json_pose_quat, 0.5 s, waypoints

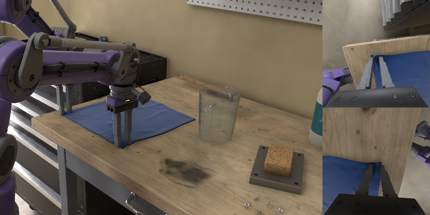R 235 393 15, 0 0 -100, -73 -68 -1, 22. L 33 596 15, 0 1 -100, 73 68 1, 17. Camera 307 -589 520, 3 93 -38, 100 -2 4
{"right": {"position": [0.235, 0.393, 0.015], "rotation": [0.002, -0.916, 0.401, -0.002], "gripper": 0.022}, "left": {"position": [0.033, 0.596, 0.015], "rotation": [0.001, 0.399, 0.917, 0.004], "gripper": 0.017}}

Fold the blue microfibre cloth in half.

{"right": {"position": [0.239, 0.397, 0.012], "rotation": [-0.001, -0.917, 0.400, -0.001], "gripper": 0.006}, "left": {"position": [0.036, 0.600, 0.012], "rotation": [0.000, 0.399, 0.917, 0.001], "gripper": 0.004}}
